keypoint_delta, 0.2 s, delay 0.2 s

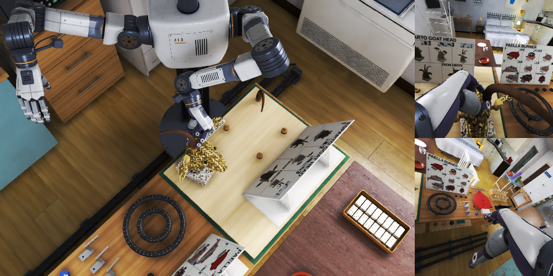R -511 1116 656, 0 100 0, 10 0 -99, 96, tips 15 -12 123, 21 106 124, 4 106 125, -13 107 122, -28 104 102. L -65 1378 634, -33 76 -56, -87 -2 49, 4, tips 16 -32 124, 16 -58 126, 7 -45 63, -10 -42 56, -22 -42 51. Base. Camera 1636, -1 90 43, 100 1 0

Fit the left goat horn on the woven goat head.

R500500500 L499509500506500497498500502t503476491i505523490m500501500r500500500l500500500 B500500500
